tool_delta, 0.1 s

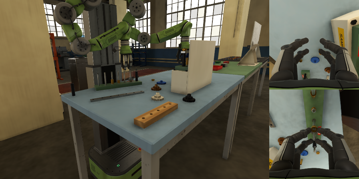R -59 129 1041, 3 100 2, -42 0 91, 13, tips 18 -14 147, 18 15 147, -18 10 145, -18 -11 146. L 373 113 1150, 0 100 0, 39 0 -92, 30, tips 18 23 147, 18 -23 147, -18 -23 147, -18 23 147. Base. Camera 1118, -1 27 96, 100 3 0

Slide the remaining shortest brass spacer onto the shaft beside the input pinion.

R500500504500500500487t500504499i500494498m500498499r500501500 L500500500500500500499t500499500i500500500m500500500r500500500 B500500500
